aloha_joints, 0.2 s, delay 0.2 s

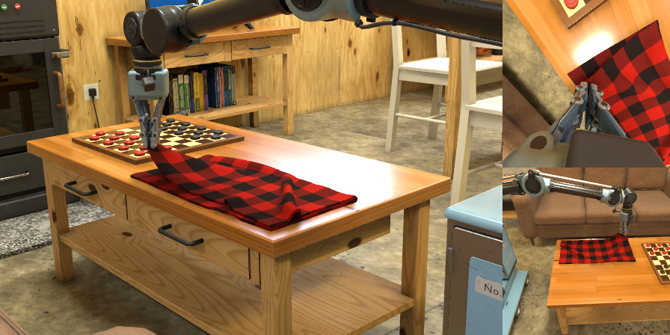R joints 88 82 101 1 88 47, 290 -1035 548, 1 -4 -100, -71 70 -3, 4. Camera 1083 277 903, -62 -74 -27, -76 65 -3
[1.539, 1.426, 1.770, 0.020, 1.531, 0.813, 0.03]

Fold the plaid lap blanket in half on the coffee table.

[1.531, 1.405, 1.875, 0.017, 1.419, 0.819, 0.05]
